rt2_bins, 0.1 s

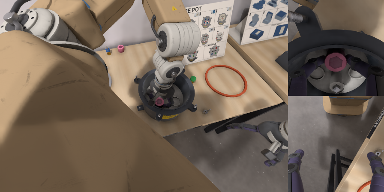R 398 -93 128, 0 0 -100, 0 100 0, 126, tips 0 -74 146, 0 74 147. L 253 220 104, 1 0 -100, -43 90 0, 36, tips 0 26 146, 0 -26 146. Base. Head 55 60. Camera 59 56 588, 28 41 -87, 82 -57 0

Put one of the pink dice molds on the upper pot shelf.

0 128 128 128 128 128 128 0 128 128 128 128 128 128 129 128 127 128 128 128 212 128 128 128 128 128 128 128 128 128 128 128
